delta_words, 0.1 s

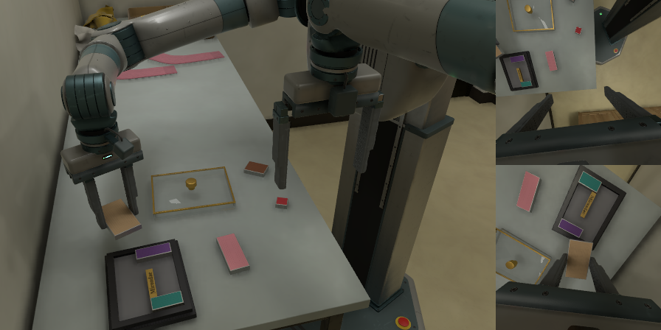R -256 572 640, 1 100 1, -80 1 -60, 55. L 118 404 556, 0 100 0, 95 0 31, 128. Base. Camera 1465, 0 58 82, 100 0 0

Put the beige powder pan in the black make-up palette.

R right 15 down 2 near 39 cw 6 close 6 L right 0 B500500500
